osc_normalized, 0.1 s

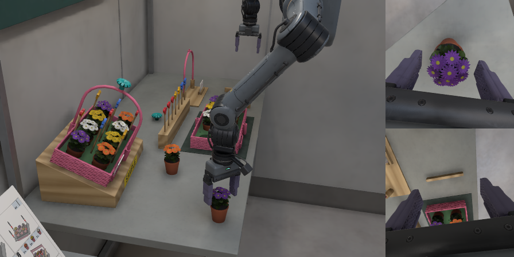R 240 -460 282, 0 0 -100, -100 -1 0, 93. L 212 541 93, 0 0 -100, 71 71 0, 86. Base. Camera 92 1612 834, 18 -88 -43, -98 -21 3

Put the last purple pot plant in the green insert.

[0.000, 0.000, 0.000, 0.000, 0.000, 0.000, -0.99, 0.002, -0.001, -0.057, 0.000, 0.000, 0.000, -0.82, 0.000, 0.000, 0.000]
